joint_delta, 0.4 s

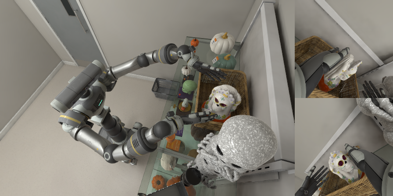R joints 95 18 -54 59 82 -39 85, 723 21 202, 16 99 -2, 98 -16 -10, 23, tips 46 87 62, 22 121 81, 4 125 90, -15 121 82, -33 103 71. L joints 108 31 -70 48 -78 48 -103, 748 164 218, 34 -93 -15, -91 -36 22, 41, tips 58 -73 73, 29 -122 79, 5 -132 83, -17 -121 83, -41 -104 68. Torso joints 419. Camera 668 -340 799, -26 48 -84, 94 32 -11

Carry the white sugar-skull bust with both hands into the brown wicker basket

R490636515738442443670501i500500500m499504495r500500500l499500500 L491619539692514475527499t500500500i501500500m499500500r499497496l500501500
